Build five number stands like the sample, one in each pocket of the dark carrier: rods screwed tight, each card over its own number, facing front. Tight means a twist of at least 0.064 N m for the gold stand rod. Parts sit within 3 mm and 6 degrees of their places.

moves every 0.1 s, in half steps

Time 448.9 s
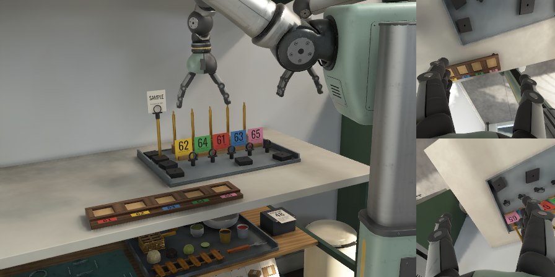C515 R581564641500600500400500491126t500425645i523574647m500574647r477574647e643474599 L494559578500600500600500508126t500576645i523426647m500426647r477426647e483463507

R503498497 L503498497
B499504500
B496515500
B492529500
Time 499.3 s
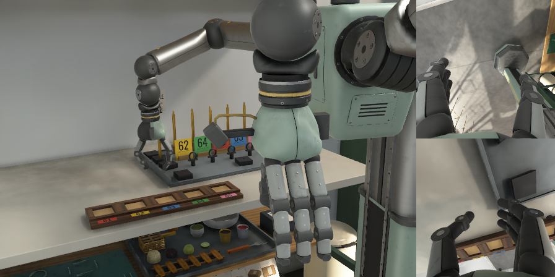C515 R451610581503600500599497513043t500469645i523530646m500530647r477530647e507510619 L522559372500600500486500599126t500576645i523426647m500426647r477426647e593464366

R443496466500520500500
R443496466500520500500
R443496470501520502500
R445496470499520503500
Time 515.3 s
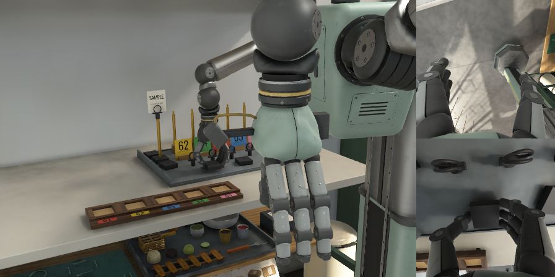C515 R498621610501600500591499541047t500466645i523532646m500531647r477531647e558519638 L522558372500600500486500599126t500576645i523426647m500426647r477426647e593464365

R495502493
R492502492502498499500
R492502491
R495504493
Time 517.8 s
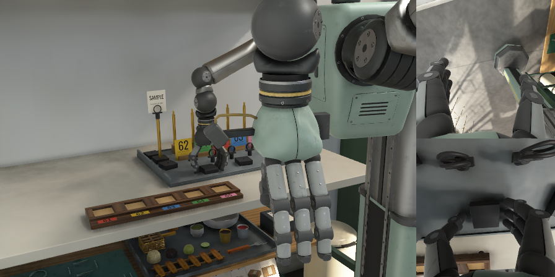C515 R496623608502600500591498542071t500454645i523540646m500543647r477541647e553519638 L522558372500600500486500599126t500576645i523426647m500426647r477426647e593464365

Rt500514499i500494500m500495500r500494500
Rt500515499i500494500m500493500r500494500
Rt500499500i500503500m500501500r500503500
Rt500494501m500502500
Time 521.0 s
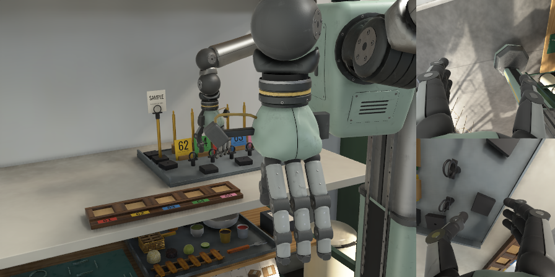C515 R499608608500600500577500436066t500457645i523541646m500540647r477541647e560514638 L522558372500600500486500599126t500576645i523426647m500426647r477426647e593463365

R504490500500534500500e500486500 Le498498501
R506492499500534500500
R506492499500534500500
R505490502500532500500e502488499 Le501500502
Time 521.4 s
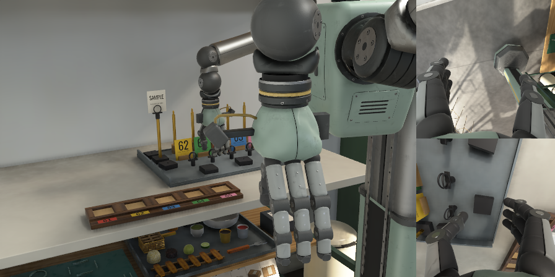C515 R499606608500600500558500419066t500457645i523541646m500540647r477541647e561512638 L522558372500600500486500599126t500576645i523426647m500426647r477426647e593463365

R505490502500528500500
R504494500500524500500
R502494499500518500500
R503496501500512500500
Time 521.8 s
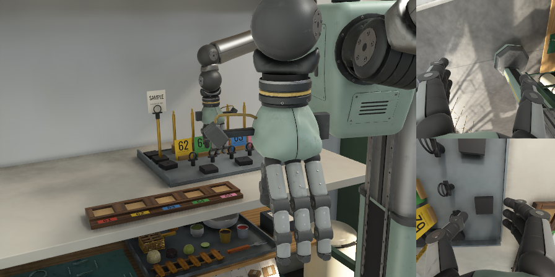C515 R500605608500600500544500410066t500457645i523541646m500540647r477541647e561510638 L522558372500600500486500599126t500576645i523426647m500426647r477426647e593463366

R503498501500508500500
hold
hold
R502498499
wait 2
Ri500501500m500501500r500501500
Rt500495501i500510501m500505501r500509501
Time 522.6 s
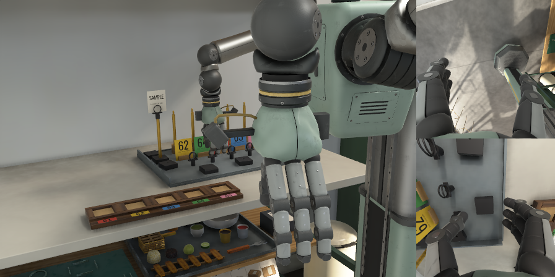C515 R500605608500600500542500409066t500457645i523541646m500541647r477541647e561510638 L522558372500600500486500599126t500576645i523426647m500426647r477426647e593463366

Rt500486503i500528500m500515502r500526500
Rt500474502i500544494m500522502r500542495
Rt500473499i500548484m500527499r500545487
Ri500528488r500531487
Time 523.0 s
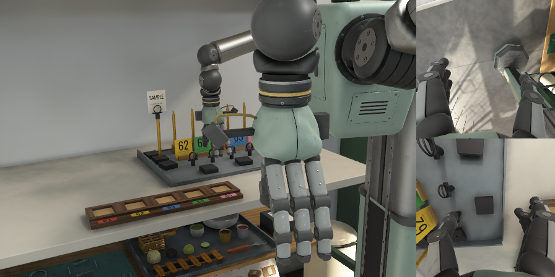C515 R500605608500600500542500409117t500432647i523590639m500567648r477587641e561510638 L522558372500600500486500599126t500576645i523426647m500426647r477426647e593463366

Rt500489498i500513491m500511498r500517489
Rt500496499i500509493r500510492
Rt500497499r500507494
Rt500500499m500499500
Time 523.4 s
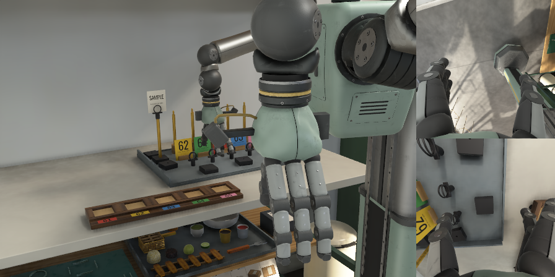C515 R500605608500600500542500409126t500426646i523602630m500574647r477601631e561510638 L522558372500600500486500599126t500576645i523426647m500426647r477426647e593463366

Rt500503499m500495500
Rt500507500m500492500
Rt500510499m500490499r500501499
Rt500510499m500490499
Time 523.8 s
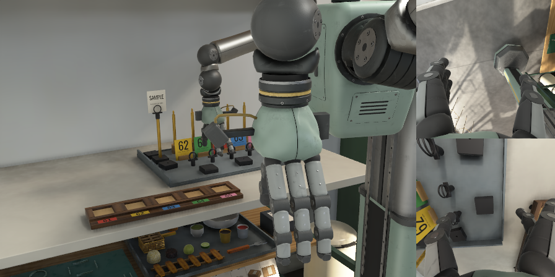C515 R500605608500600500542500409111t500434645i523602630m500563647r477602629e561510638 L522558372500600500486500599126t500576645i523426647m500426647r477426647e593463366

Rt500509499m500490499
Rt500507500m500490500
Rt500506500m500489500
Rt500506500m500489500
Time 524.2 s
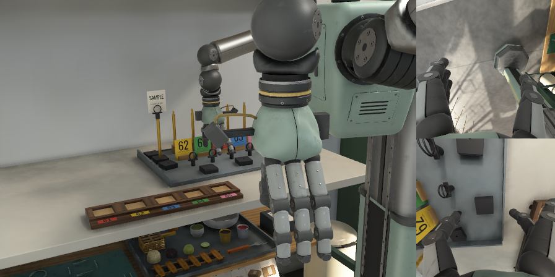C515 R500605608500600500542500409090t500442645i523602630m500551646r477603629e561510638 L522558372500600500486500599126t500576645i523426647m500426647r477426647e593463366

Rt500507500m500488500
Rt500508500m500494500
Rt500509500m500495500
Rt500509500m500496500
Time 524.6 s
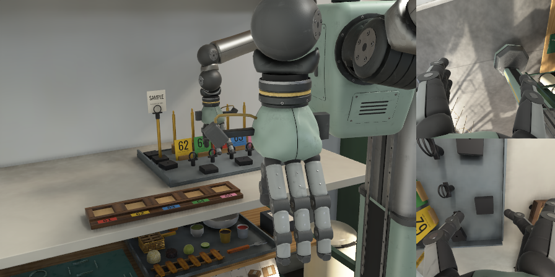C515 R500605608500600500542500409074t500451645i523602630m500542646r477603629e561510638 L522558372500600500486500599126t500576645i523426647m500426647r477426647e593463366

Rt500509499
Rt500498500m500497500
Rt500502500i500499501m500490499r500497502
Rt500499500i500500499m500499500r500500501
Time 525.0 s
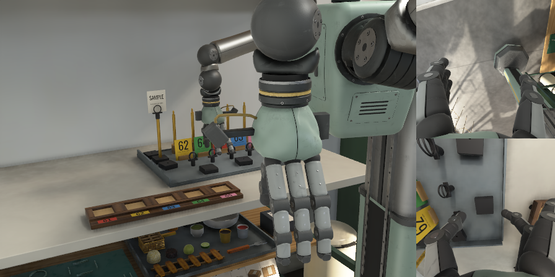C515 R500605608500600500542500409064t500454645i523602630m500535646r477601630e561510638 L522558372500600500486500599126t500576645i523426647m500426647r477426647e593463366

Rt500504500
Rt500505500m500504501r500502499
Rt500501500
Rt500504499i500503498m500493499r500498502
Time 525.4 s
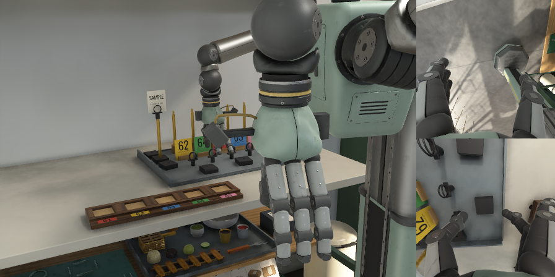C515 R500605608500600500542500409064t500457645i523598633m500538647r477603629e561510638 L522558372500600500486500599126t500576645i523426647m500426647r477426647e593463366

Rt500502500i500504496m500501500r500499500
Rm500502500
hold
R502500499499500503500r500502499
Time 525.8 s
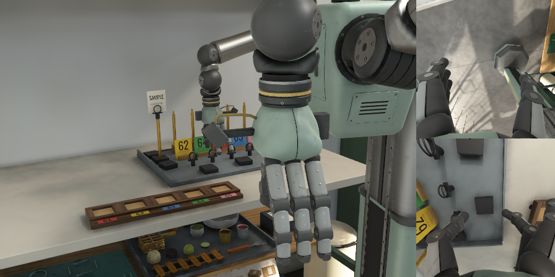C515 R500605608500600500542500409062t500459645i523602629m500538647r477602629e561510638 L522558372500600500486500599126t500576645i523426647m500426647r477426647e593463366

R502502499498500505500r500501500
R503504501495500509500
R501506502493500514500
R498510501491500519500
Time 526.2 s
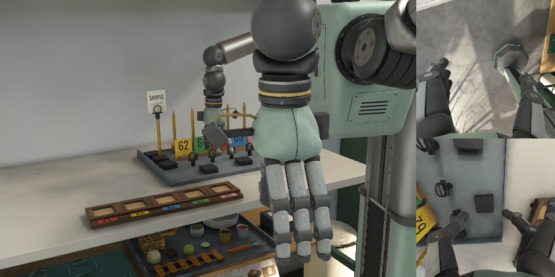C515 R499607608492600496542500409062t500459645i523602629m500539647r477603629e566509638 L522558372500600500486500599126t500576645i523426647m500426647r477426647e593463366

R498512501490502522500
R500514500489502525500
R500514500488500527500
R498514501486500528500
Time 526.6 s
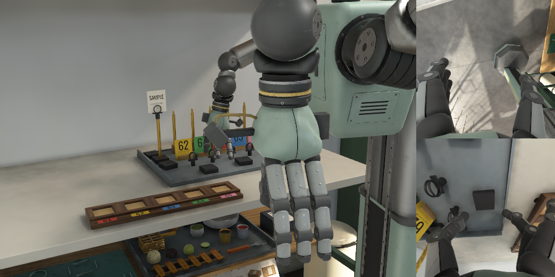C515 R498610608474596488542500409062t500459645i523602629m500539647r477602629e578506636 L522558372500600500486500599126t500576645i523426647m500426647r477426647e593463366

R497514499486500528500
R497514499487500530500
R500516500488500527500
R501520502489500525500
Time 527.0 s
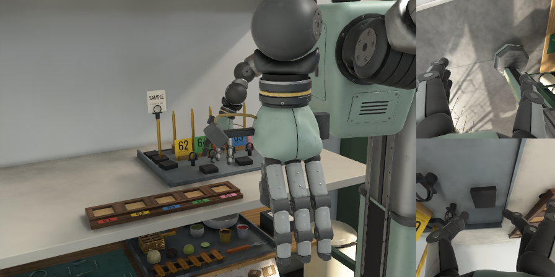C515 R497614608456588480541500409062t500459645i523602629m500539647r477602629e589506633 L522558372500600500486500599126t500576645i523426647m500426647r477426647e593463366

R501524502491500519500
R503528501496500511500
R502530499
R501528497
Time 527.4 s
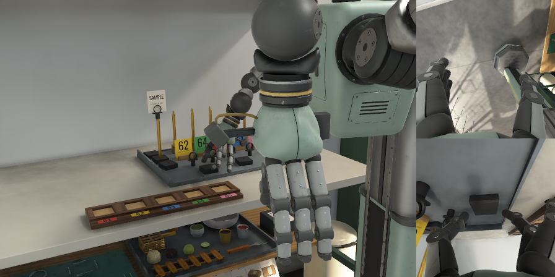C515 R497620608450584478541500409062t500459645i523602629m500539647r477602629e590509633 L522558372500600500486500599126t500576645i523426647m500426647r477426647e593463366

R501522497
R502516499
R503510501
hold
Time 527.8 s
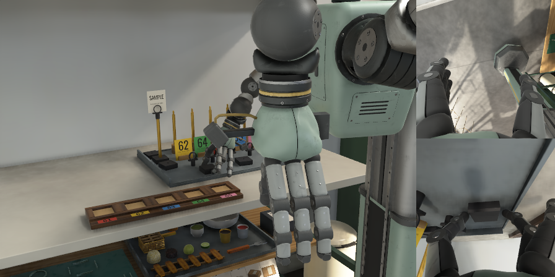C515 R497623608450584478541500409062t500459645i523602629m500539647r477602629e587510634 L522558372500600500486500599126t500576645i523426647m500426647r477426647e593463366

hold
hold
R502500499499500503500
hold
R503500501498500505500
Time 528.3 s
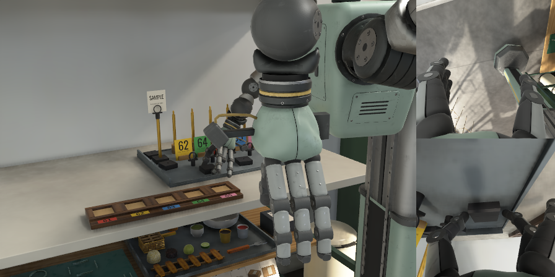C515 R497623608449583477541500409062t500459645i523602629m500539647r477602629e588510634 L522558372500600500486500599126t500576645i523426647m500426647r477426647e593463366

R501502502497500508500
R502502504495500509500
R502502504497502508500
R501502502499502507500
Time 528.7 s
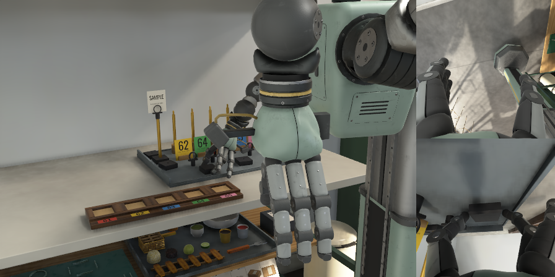C515 R497624608444579476541501409062t500459645i523602629m500539647r477602629e589511633 L522558372500600500486500599126t500576645i523426647m500426647r477426647e593463366

R501502502498500505500
hold
hold
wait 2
Rm500499500
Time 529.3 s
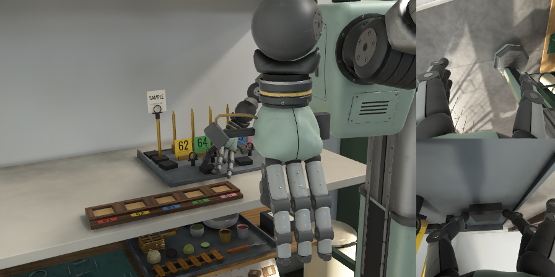C515 R497624608443578475541501409062t500459645i523602629m500539646r477602629e590512633 L522558372500600500486500599126t500576645i523426647m500426647r477426647e593463366

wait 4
Rt500502500m500498500
Rt500505500m500494500
Rt500509500m500491500
Rt500504500m500497500
Rt500505499i500499502m500493499r500499501
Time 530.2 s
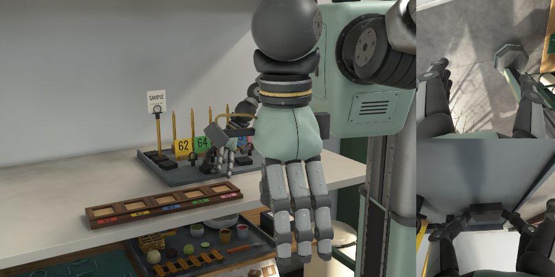C515 R497624608443578475541501409053t500464645i523602629m500535647r477602629e590512633 L522558372500600500486500599126t500576645i523426647m500426647r477426647e593463366

Rt500508499i500496503m500487498r500496503
Rt500510498i500494505m500483497r500493506
Ri500494505m500487497r500494505
R502500499t500513498i500494505m500484497r500494505
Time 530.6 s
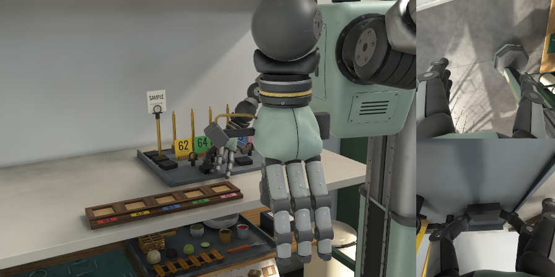C515 R497624608443578475541501409047t500466645i523597633m500531646r477597634e590512633 L522558372500600500486500599126t500576645i523426647m500426647r477426647e593463366

R502498499i500494505r500494505
R502494499i500493505r500494504
R504492498i500493504m500484496
R502488499i500493504m500483496r500496502
